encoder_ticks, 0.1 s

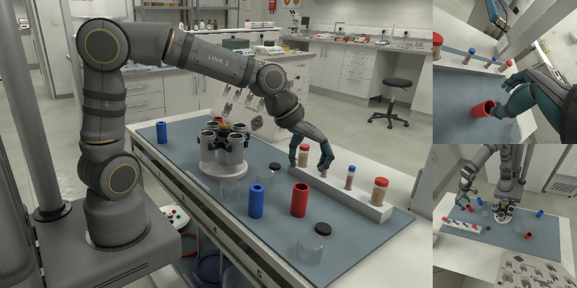R joints -14 -1 -40 111 -19 36 30, 443 -213 140, 0 1 -100, 71 -70 -1, 47, tips 12 10 105, 18 69 106, 4 69 105. Torso joints 501. Base. Camera -66 -589 462, 51 75 -42, 83 -56 1
1890,2041,1591,3307,1832,2459,2393,47,12,10,105,18,69,106,4,69,105,501,0,0,2048

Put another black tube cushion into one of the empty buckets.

1978,2122,1562,3304,2040,2368,2140,47,12,9,105,18,69,106,4,69,105,501,0,0,2048
